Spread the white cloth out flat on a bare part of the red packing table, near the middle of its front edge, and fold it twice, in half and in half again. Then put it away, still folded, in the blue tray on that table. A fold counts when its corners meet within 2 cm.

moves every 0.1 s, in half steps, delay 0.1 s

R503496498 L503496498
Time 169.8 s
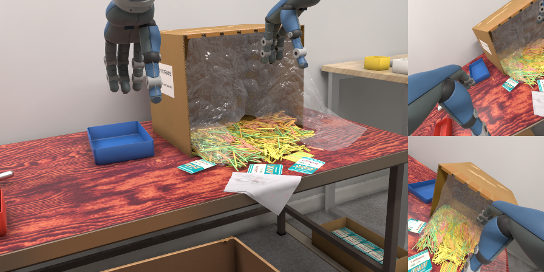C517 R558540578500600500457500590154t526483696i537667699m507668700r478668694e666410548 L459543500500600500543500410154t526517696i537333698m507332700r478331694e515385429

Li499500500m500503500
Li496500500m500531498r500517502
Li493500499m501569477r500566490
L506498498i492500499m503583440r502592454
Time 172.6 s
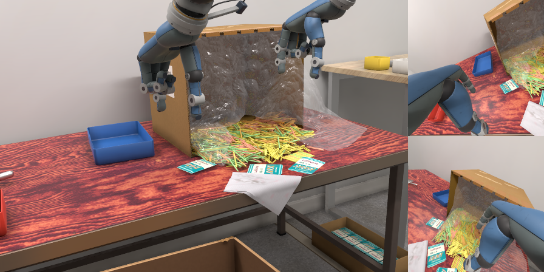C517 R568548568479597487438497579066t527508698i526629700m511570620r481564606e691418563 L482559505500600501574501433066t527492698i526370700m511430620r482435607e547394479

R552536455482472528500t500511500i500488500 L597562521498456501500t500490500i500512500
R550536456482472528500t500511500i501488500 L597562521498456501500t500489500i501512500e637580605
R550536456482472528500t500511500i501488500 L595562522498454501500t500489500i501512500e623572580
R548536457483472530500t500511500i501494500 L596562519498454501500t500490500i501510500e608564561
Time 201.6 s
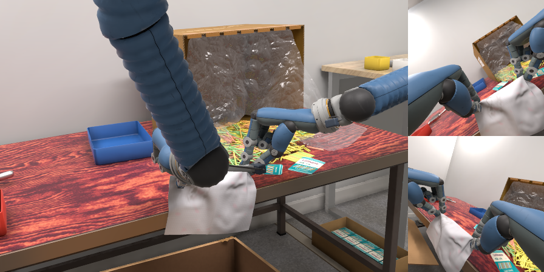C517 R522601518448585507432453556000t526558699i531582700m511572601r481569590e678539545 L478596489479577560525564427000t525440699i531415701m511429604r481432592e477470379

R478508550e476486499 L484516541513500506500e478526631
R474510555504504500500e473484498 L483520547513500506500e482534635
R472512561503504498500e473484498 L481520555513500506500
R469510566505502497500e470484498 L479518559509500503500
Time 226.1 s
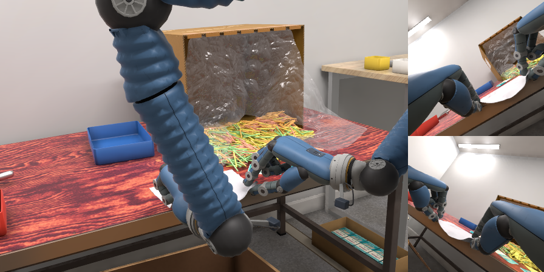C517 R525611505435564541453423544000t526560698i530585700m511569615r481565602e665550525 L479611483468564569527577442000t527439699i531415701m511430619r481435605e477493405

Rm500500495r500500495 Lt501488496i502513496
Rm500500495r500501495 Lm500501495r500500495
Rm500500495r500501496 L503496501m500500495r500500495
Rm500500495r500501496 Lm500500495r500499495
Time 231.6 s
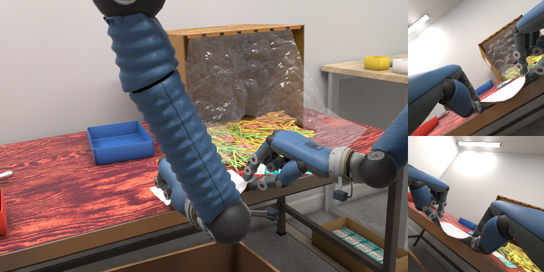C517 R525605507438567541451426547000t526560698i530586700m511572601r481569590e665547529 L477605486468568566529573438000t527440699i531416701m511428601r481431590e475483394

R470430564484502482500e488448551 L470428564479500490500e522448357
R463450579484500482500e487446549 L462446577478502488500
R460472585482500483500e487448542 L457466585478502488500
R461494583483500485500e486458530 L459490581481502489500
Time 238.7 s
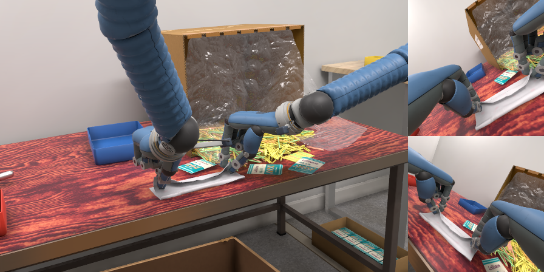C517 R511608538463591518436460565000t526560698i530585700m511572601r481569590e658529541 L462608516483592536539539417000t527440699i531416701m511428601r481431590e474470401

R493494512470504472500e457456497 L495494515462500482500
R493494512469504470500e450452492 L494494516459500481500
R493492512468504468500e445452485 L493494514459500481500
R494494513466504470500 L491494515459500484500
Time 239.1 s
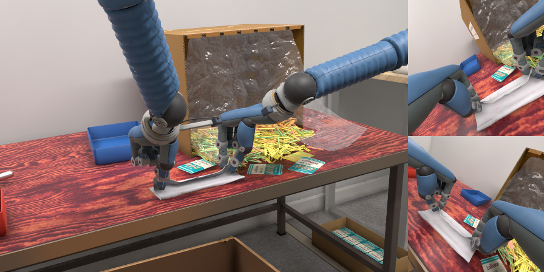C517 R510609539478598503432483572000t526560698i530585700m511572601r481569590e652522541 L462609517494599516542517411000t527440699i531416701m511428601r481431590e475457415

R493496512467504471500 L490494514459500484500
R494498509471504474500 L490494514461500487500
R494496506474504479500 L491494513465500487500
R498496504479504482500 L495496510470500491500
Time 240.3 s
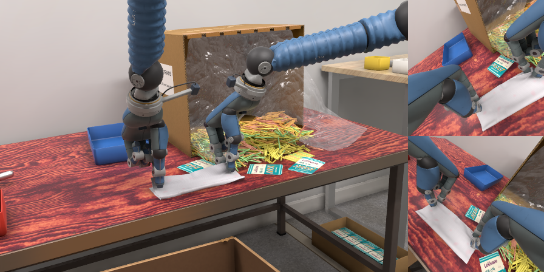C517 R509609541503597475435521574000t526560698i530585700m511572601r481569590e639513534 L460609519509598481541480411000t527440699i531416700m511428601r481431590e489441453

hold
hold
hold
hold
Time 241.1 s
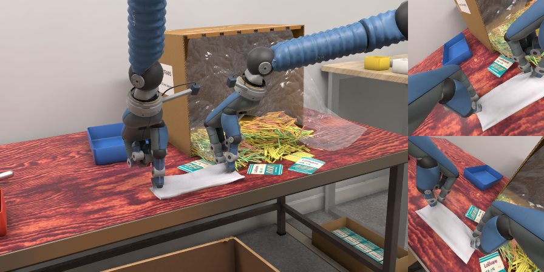C517 R509609541503597476435520574000t526560698i530585700m511572601r481569590e639513534 L460609519509598481541480411000t527440699i531416700m511428601r481431590e489441453

hold
hold
hold
hold
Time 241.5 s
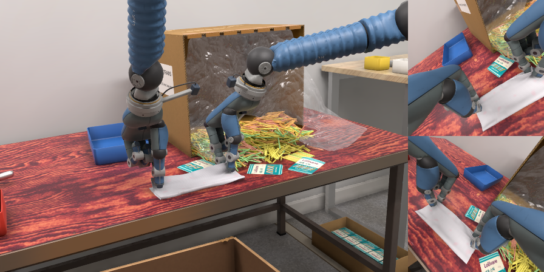C517 R509609541503597476435520574000t526560698i530585700m511572601r481569590e639513534 L460609519509598481541480411000t527440699i531416700m511428601r481431590e489441453

hold
hold
hold
hold
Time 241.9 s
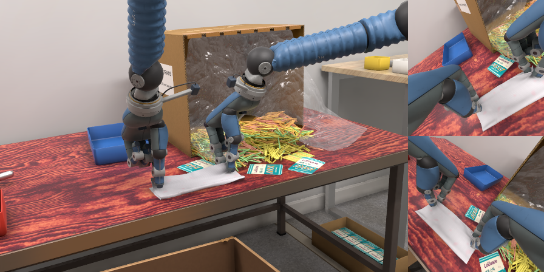C517 R509609541503597476435520574000t526560698i530585700m511572601r481569590e639513534 L460609519509598481541480411000t527440699i531416700m511428601r481431590e489441453

hold
hold
hold
hold
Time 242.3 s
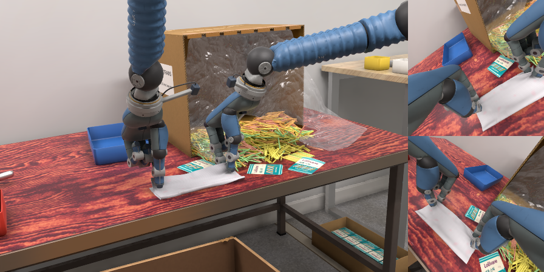C517 R509609541503597476435520574000t526560698i530585700m511572601r481569590e639513534 L460609519509598481541480411000t527440699i531416700m511428601r481431590e489441453

hold
hold
hold
hold
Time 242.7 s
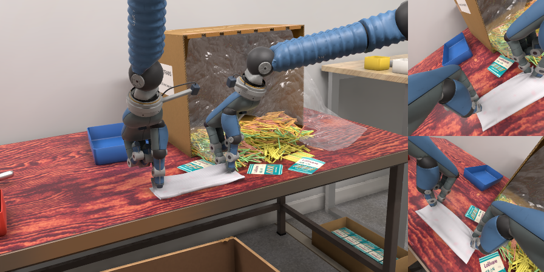C517 R509609541503597476435520574000t526560698i530585700m511572601r481569590e639513534 L460609519509598481541480411000t527440699i531416700m511428601r481431590e489441453

hold
hold
hold
hold
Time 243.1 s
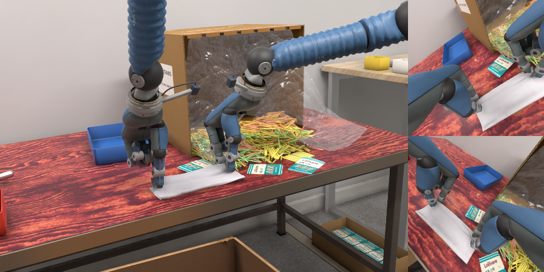C517 R509609541503597476435520574000t526560698i530585700m511572601r481569590e639513534 L460609519509598481541480411000t527440699i531416700m511428601r481431590e489441453

hold
hold
hold
hold
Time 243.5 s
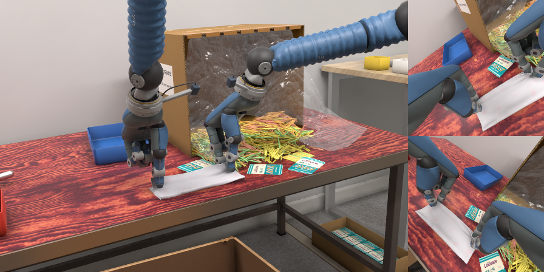C517 R509609541503597476435520574000t526560698i530585700m511572601r481569590e639513534 L460609519509598481541480411000t527440699i531416700m511428601r481431590e489441453

hold
hold
hold
hold
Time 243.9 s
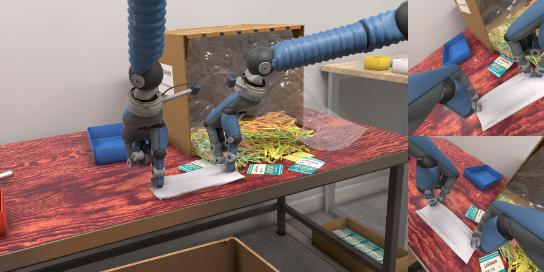C517 R509609541503597476435520574000t526560698i530585700m511572601r481569590e639513534 L460609519509598481541480411000t527440699i531416700m511428601r481431590e489441453

hold
hold
hold
hold
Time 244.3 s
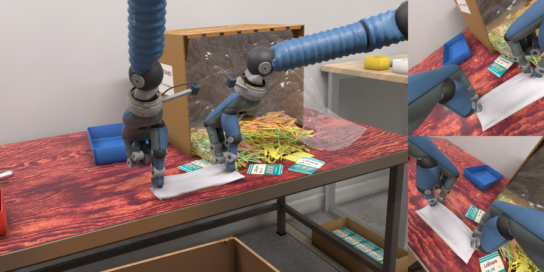C517 R509609541503597476435520574000t526560698i530585700m511572601r481569590e639513534 L460609519509598481541480411000t527440699i531416700m511428601r481431590e489441453

hold
hold
hold
hold
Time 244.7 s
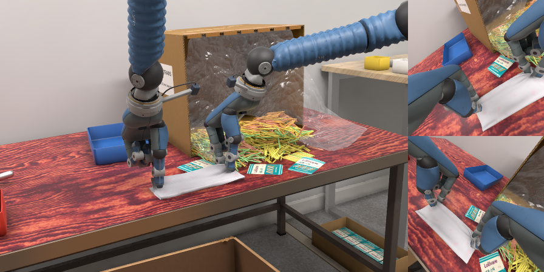C517 R509609541503597476435520574000t526560698i530585700m511572601r481569590e639513534 L460609519509598481541480411000t527440699i531416700m511428601r481431590e489441453

hold
hold
hold
hold
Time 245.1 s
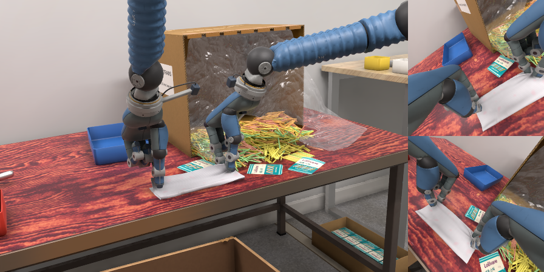C517 R509609541503597476435520574000t526560698i530585700m511572601r481569590e639513534 L460609519509598481541480411000t527440699i531416700m511428601r481431590e489441453

hold
hold
hold
hold
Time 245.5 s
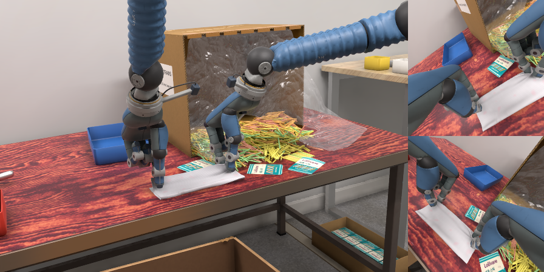C517 R509609541503597476435520574000t526560698i530585700m511572601r481569590e639513534 L460609519509598481541480411000t527440699i531416700m511428601r481431590e489441453

hold
hold
hold
hold
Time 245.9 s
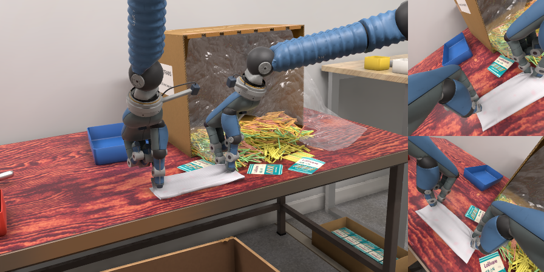C517 R509609541503597476435520574000t526560698i530585700m511572601r481569590e639513534 L460609519509598481541480411000t527440699i531416700m511428601r481431590e489441453

hold
hold
hold
hold
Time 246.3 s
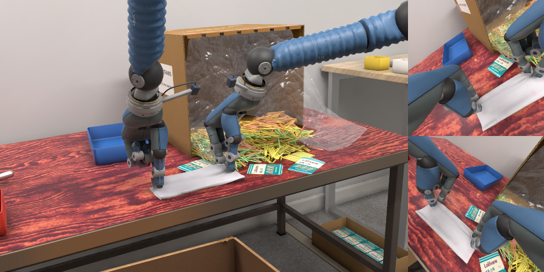C517 R509609541503597476435520574000t526560698i530585700m511572601r481569590e639513534 L460609519509598481541480411000t527440699i531416700m511428601r481431590e489441453

hold
hold
hold
hold
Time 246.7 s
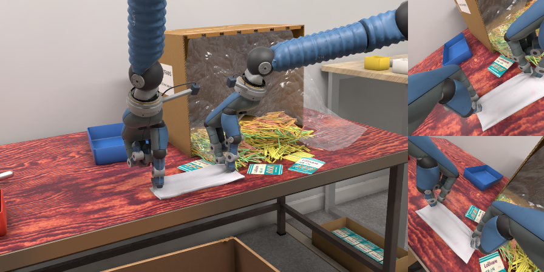C517 R509609541503597476435520574000t526560698i530585700m511572601r481569590e639513534 L460609519509598481541480411000t527440699i531416700m511428601r481431590e489441453

hold
hold
hold
hold
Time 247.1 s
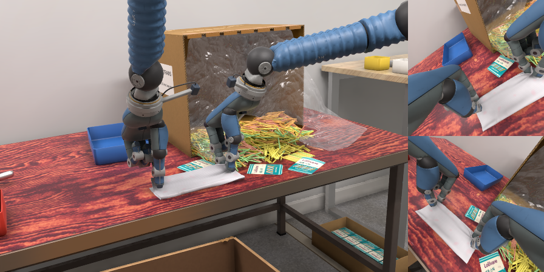C517 R509609541503597476435520574000t526560698i530585700m511572601r481569590e639513534 L460609519509598481541480411000t527440699i531416700m511428601r481431590e489441453

hold
hold
hold
hold
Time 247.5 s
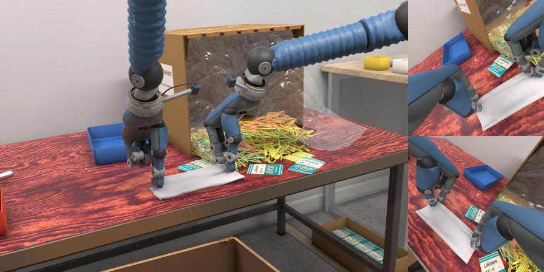C517 R509609541503597476435520574000t526560698i530585700m511572601r481569590e639513534 L460609519509598481541480411000t527440699i531416700m511428601r481431590e489441453

hold
hold
hold
hold
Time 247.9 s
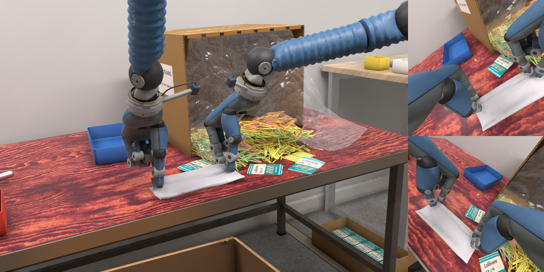C517 R509609541503597476435520574000t526560698i530585700m511572601r481569590e639513534 L460609519509598481541480411000t527440699i531416700m511428601r481431590e489441453

hold
hold
hold
hold
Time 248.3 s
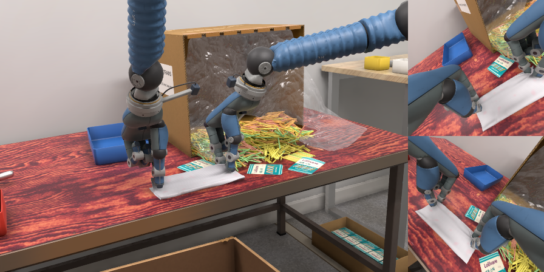C517 R509609541503597476435520574000t526560698i530585700m511572601r481569590e639513534 L460609519509598481541480411000t527440699i531416700m511428601r481431590e489441453

hold
hold
hold
hold
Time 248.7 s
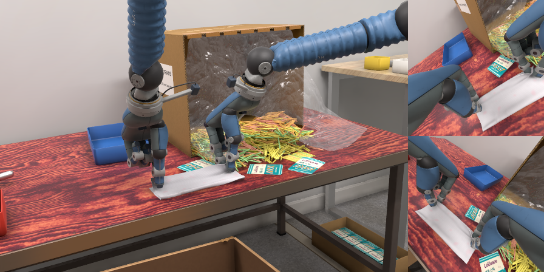C517 R509609541503597476435520574000t526560698i530585700m511572601r481569590e639513534 L460609519509598481541480411000t527440699i531416700m511428601r481431590e489441453

hold
hold
hold
hold
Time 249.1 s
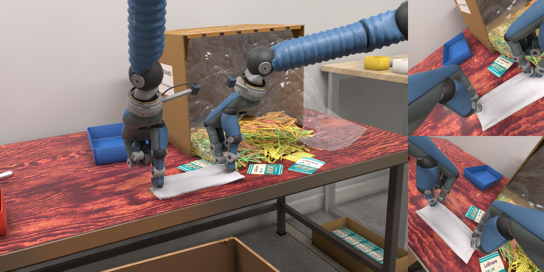C517 R509609541503597476435520574000t526560698i530585700m511572601r481569590e639513534 L460609519509598481541480411000t527440699i531416700m511428601r481431590e489441453

hold
hold
hold
hold
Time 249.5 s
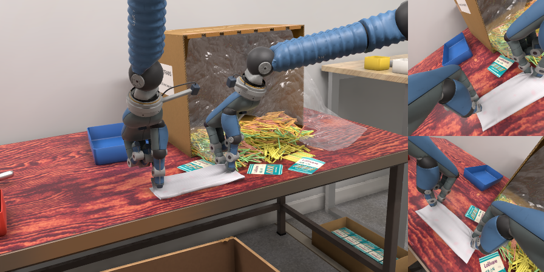C517 R509609541503597476435520574000t526560698i530585700m511572601r481569590e639513534 L460609519509598481541480411000t527440699i531416700m511428601r481431590e489441453

hold
hold
hold
hold
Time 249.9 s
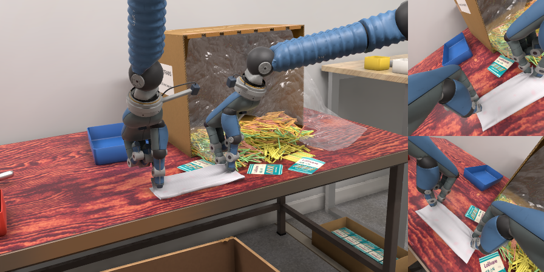C517 R509609541503597476435520574000t526560698i530585700m511572601r481569590e639513534 L460609519509598481541480411000t527440699i531416700m511428601r481431590e489441453

hold
hold
hold
hold
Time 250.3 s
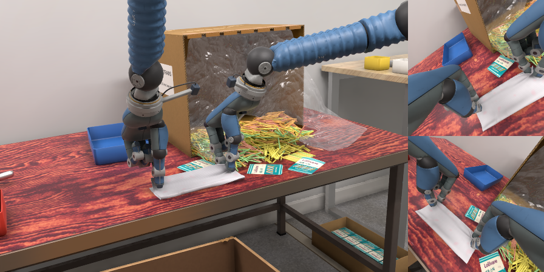C517 R509609541503597476435520574000t526560698i530585700m511572601r481569590e639513534 L460609519509598481541480411000t527440699i531416700m511428601r481431590e489441453

hold
hold
hold
hold
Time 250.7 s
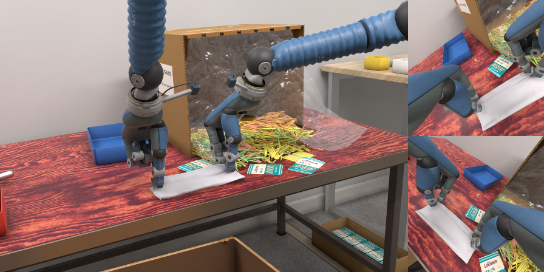C517 R509609541503597476435520574000t526560698i530585700m511572601r481569590e639513534 L460609519509598481541480411000t527440699i531416700m511428601r481431590e489441453

hold
hold
hold
hold
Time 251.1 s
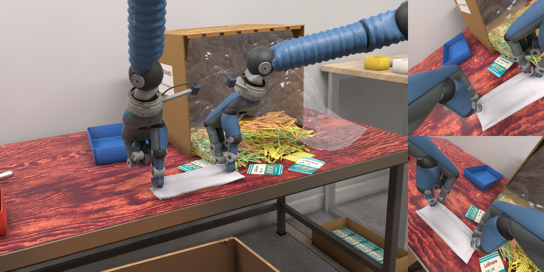C517 R509609541503597476435520574000t526560698i530585700m511572601r481569590e639513534 L460609519509598481541480411000t527440699i531416700m511428601r481431590e489441453

hold
hold
hold
hold
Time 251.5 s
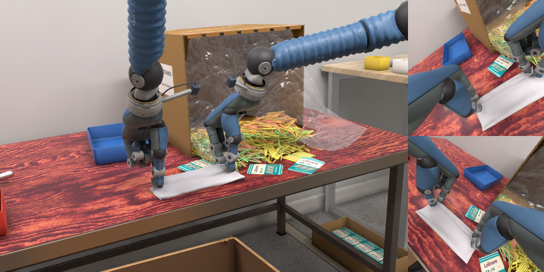C517 R509609541503597476435520574000t526560698i530585700m511572601r481569590e639513534 L460609519509598481541480411000t527440699i531416700m511428601r481431590e489441453

hold
hold
hold
hold
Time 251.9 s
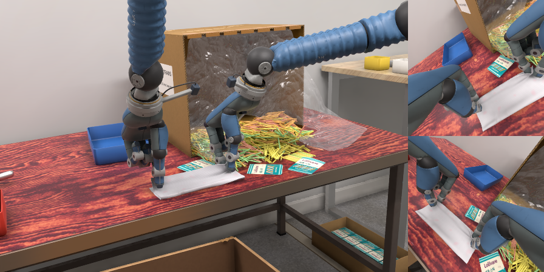C517 R509609541503597476435520574000t526560698i530585700m511572601r481569590e639513534 L460609519509598481541480411000t527440699i531416700m511428601r481431590e489441453

hold
hold
hold
hold
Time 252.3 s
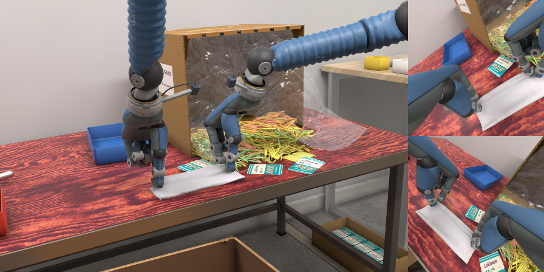C517 R509609541503597476435520574000t526560698i530585700m511572601r481569590e639513534 L460609519509598481541480411000t527440699i531416700m511428601r481431590e489441453

hold
hold
hold
hold
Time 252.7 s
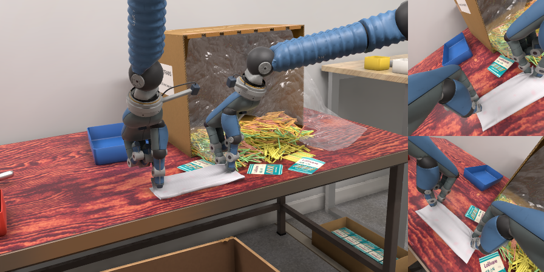C517 R509609541503597476435520574000t526560698i530585700m511572601r481569590e639513534 L460609519509598481541480411000t527440699i531416700m511428601r481431590e489441453

hold
R504496500505500504500t502509497 L502496496505500504500t500488497i501510497
R504496500510500508500t501503499i500498499m500500503r500498504 L504496495510500505500t500495498i500502499m500501505r500502504
R504496500513500513500t501493500i499510500m500498511r500498508 L505496497516500506500t500506499i498489500m500501509r500504510
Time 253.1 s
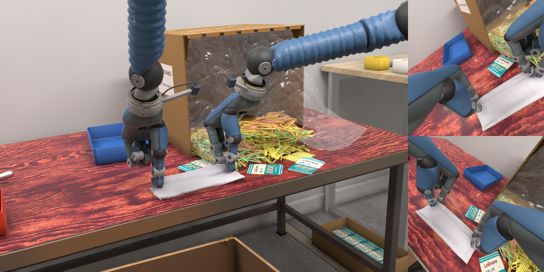C517 R509609541502597477435519574000t526560698i530585700m511572601r481569590e640514535 L460609519508598483541481411000t526441699i531416700m511428601r481431590e487441451

R503496501514500515500t501487500i497520501m500495513r500495512 L503496501519500507500t500512499i497481501m500502516r500501511
R500496504514500515500t501486500i498517500m499499512r500497511 L502494506520500509500t500514499i497479500r500501509
R499496506513500513500t500492500m499501508r500499508 L497494507520500509500t500508500m499500508r500501507
R498496508513500513500m500501503 L498494508520500509500i500497499
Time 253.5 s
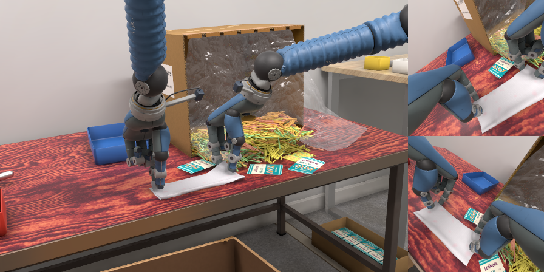C517 R508609542494599485434507575013t527547698i528603700m511569616r481564604e644516538 L460609519503600492542492410013t526453698i528397701m511430618r481434603e482445440

R498494508515500512500m500501502 L497494509520500509500
R498494511515500512500e505516492 L496494512520500509500
R496494512516500514500 L496492512519500507500
R496496512514500515500i500499500 L497494514519500507500
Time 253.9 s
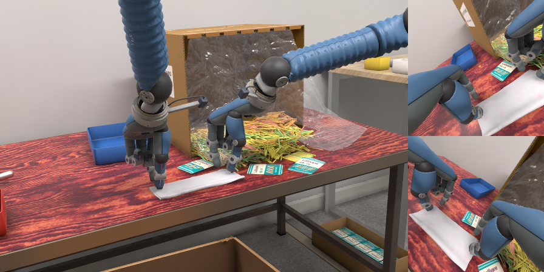C517 R507609544487599494434496575016t527546698i528604700m511570619r481564606e646517539 L458609522498600503542503409015t526454698i529397700m510430620r481435606e478451429

R497494509513498513500 L496490512520498509500
R500478504514494510500 L497478507520496509500e485548440
R503460501514488507500 L500462500519494507500e488536441
R505446492513480506500 L507450493517490508500e491518439
